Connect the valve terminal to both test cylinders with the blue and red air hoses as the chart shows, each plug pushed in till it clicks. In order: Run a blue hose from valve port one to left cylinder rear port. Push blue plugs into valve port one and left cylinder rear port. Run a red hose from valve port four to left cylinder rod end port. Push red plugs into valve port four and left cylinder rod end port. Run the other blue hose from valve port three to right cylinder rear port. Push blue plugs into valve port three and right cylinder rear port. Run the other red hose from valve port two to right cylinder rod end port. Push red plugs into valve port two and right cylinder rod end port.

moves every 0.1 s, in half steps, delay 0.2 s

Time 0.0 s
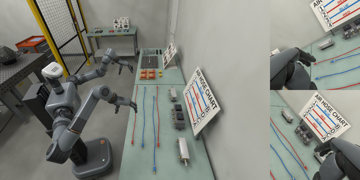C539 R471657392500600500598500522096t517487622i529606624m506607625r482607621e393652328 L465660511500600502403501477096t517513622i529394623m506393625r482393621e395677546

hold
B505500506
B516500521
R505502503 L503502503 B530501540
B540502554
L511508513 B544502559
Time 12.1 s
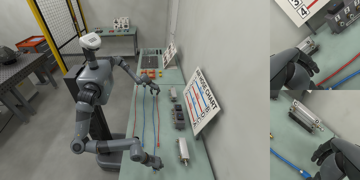C539 R511738339500600500599500489036t517519623i526572624m506572624r487540567e398687356 L532733513501600502401501512029t517477624i525432625m506431624r487460567e444663575

Rt500502500i500500501m500499500 L493518511t500495499i500503499m500502499r500500499
R500502500t500510498i500495499m500495499r500500498 Lt500499500i500501500m500501500
Rt500501500i500499500m500499500r500500499 L500500500t500495499i500502500m500503499
Rt500508499i500496499m500496499r500500499 Lt500490498i500503500m500505499r500500497
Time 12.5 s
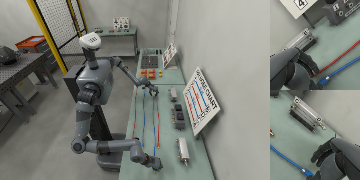C539 R511741339500600500599500489030t517523623i526570625m506569624r487540567e399688356 L530740516501600502401501512021t517472623i525435624m506434624r487460567e440665575

R500504500t500497501i500502501m500502501r500500501 L500502500t499501500i500499500m500499500r500500501
R500518500 L502514499r500500501
R500530500500502500500m500503501 L502528499
R500534500 L502532499t500503501
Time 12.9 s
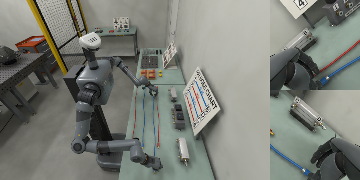C539 R511741339500600500599500489023t517528623i525568625m506567624r487540566e399688357 L530741516501600502401501512016t517468623i525436624m506436624r487460566e440666575

R500528500 L500528498
R500522500 L500522500e501510494
R502514500 L500516500e503504497
R500508500
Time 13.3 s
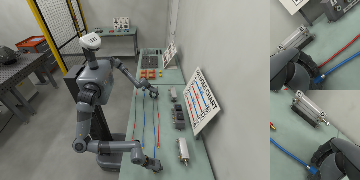C539 R511748339500600500599500488027t517525624i526569625m506569625r487540566e399689358 L530747516501600502401501512023t516473624i525434624m506434624r487460566e440670572

hold
hold
Rt500503500i500496500m500497500 Lt501496500i500501501m500502501
Rt500505500i499494500m500494500 Lt501494500i500503501m500504501
Ri499494500 Lt501493500i500504500m500505500
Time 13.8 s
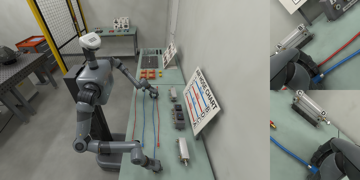C539 R511749339500600500599500488028t517525623i526569625m506569625r487540566e400690359 L530748516501600502401501512023t516473624i525434624m506434624r487460566e441670572

Rt500505500i499493500m500494500 Lt500493500i499506500m500506500
Rt500505500i499493500m500494500 Lt500493500i499506500m500506500
Ri499493500m500494500 Lt500493499i499506500m500505500
Rt500505500i499492499m500494500 Lt501495498i500502499m500501499
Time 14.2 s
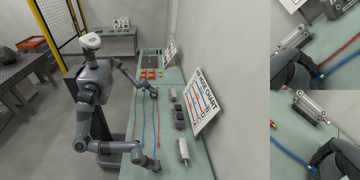C539 R511749339500600500599500488016t517529624i525562625m506562625r487540566e400690359 L530748516501600502401501512013t516468624i525438625m506439625r487460566e441670572

Rt500507498i500494498m500496498 Lt502480493i499508497m500508496r500500499
Rt502523492i499488495m500490495r500500498 Lt505466485i499515493m500515492r500500497
R500502500t505537482i498481491m500484490r500500497 L500502500t506458477i498521490m500520488
R503488505500496502500t506541479i498479490m500482490 L502488499500504500500t506459478m500520489r500500497
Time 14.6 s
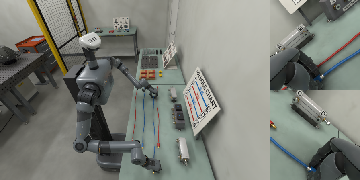C539 R511749339500600500599500488010t517531624i524558625m506558625r487540566e400690359 L530748516501600502401501512009t516466624i525440625m506441625r487460566e441670572

R505470512500490500500t506541479i498478490m500481490r500500497 L503470497500508500500i498521491r500500497
R510452529500482500500t506540479r500500497 L508452494500518498500r500500497
R512444546500474500500m500481489 L510444494500526498500r500500497
R519444566500464500500r500500497 L512446495500534500500
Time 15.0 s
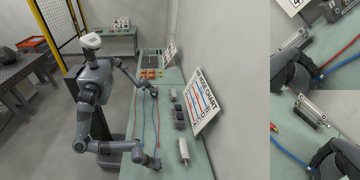C539 R512745341500600500600500493008t516533623i524557625m506557624r487540563e400689357 L531744515501600502401501516008t515465623i525441625m506441625r487460562e441668573

R528450583500458500500 L515454495500542502500r500499497
R533460596500454500500 L520462493500546502500
R534472607502454500500t507539479i498477489r500501498 L523470491500546500500
R534486617502456500500 L523482491500544500500t508461478i498521490m500521488r500499499
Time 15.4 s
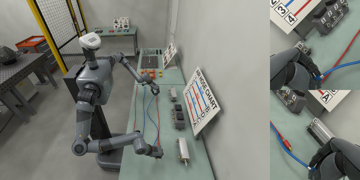C539 R517733356500600499598500521007t516533623i524557625m506557624r487540559e403685352 L534733514502600502410501543007t515465623i525441625m506441625r487459559e447655578

R534494623500456500500 L523490489500544500500
R538496624500458500500r500501499 L524496487500542500500
R545496624502460500500e583518524 L523498489500540500500t508461479r500499499
R545498624502462500500e587516533 L523500489500538500500
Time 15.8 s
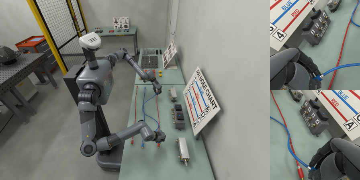C539 R524731382500600498585500552007t516533623i524557625m506557624r487541558e415685350 L539729511503600502429501570007t516465623i525441625m506441625r487458557e457644577

R543498623502462499500e588510537 L526500488500538500500
R541498621500462498500e588506544 L524500487500538502500
R542498619500464500500 L523500489500536502500
R542498619500464500500 L523500491500536500500
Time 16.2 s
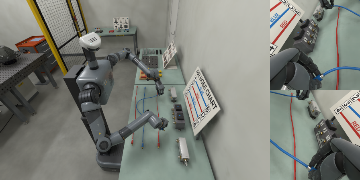C539 R534730409501600499566500575007t516534623i524557625m506557624r487542557e434687356 L545730509504600501452501588007t516465623i525441625m506441625r486457556e465643574

R539498622502464499500 L525498491500536500500
R538500618502466499500 L527500492500536500500
R537500614500468498500 L527500490500534500500
R534500607500470498500 L523502489500532500500
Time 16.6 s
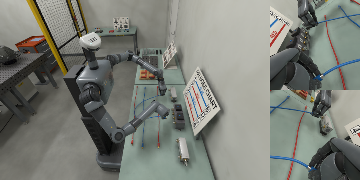C539 R543730435501600499544500590007t516534623i524557625m506557624r487542557e454686368 L551730507503600499477501597007t516465623i525441625m506441625r486457556e472648568

R530504600500470498500 L521504491500530500500
R523518575500470500500 L514520493500530500500
R517534549500470500500 L512536495500528498500
R515534522500478498500 L511536496502522499500
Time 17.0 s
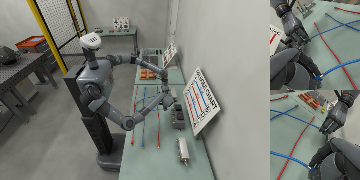C539 R551732458501600499521501598007t516534623i524557625m506557624r487542557e470681385 L556731504503600498501502600007t516465623i525441625m506441625r486457556e480653561

R513524505502488499500 L509526496502512500500
R507512498 L505514497
L500504498500502500500
hold
